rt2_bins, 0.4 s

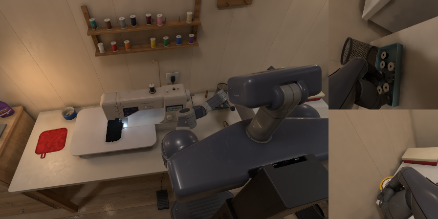R 500 -385 1031, 83 18 -52, 21 -98 -1, 0, tips 22 44 80, 17 48 125, 6 44 75, -10 40 66, -22 38 59. L 576 -202 760, 23 25 -94, -62 78 6, 8, tips 15 -31 124, 15 -64 126, 7 -44 74, -10 -40 67, -21 -39 60. Base. Camera -182 304 1749, 63 -11 -77, -22 -97 -4

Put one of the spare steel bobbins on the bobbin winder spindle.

0 128 128 128 128 128 128 255 128 128 128 128 128 128 128 128 128 128 128 128 128 128 128 128 128 128 128 128 128 255 129 125 127 128 131 126 128 128 126 128 128 125 128 128 126 128 128 128
